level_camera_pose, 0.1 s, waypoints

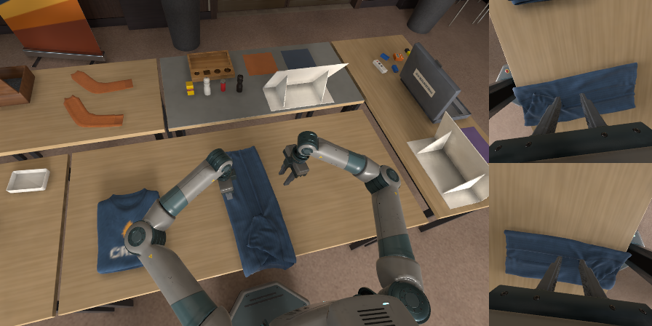R 249 1016 517, -13 99 -5, 33 0 -94, 43. L 4 1016 447, 13 99 3, -23 1 97, 47. Base. Camera 1253, 6 86 50, 100 -7 0
R562754379487599495533500406043 L501754362513599503477501597047 B500500500

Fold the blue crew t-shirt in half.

R561753381487599496529500404043 L500753364513599503473500596044
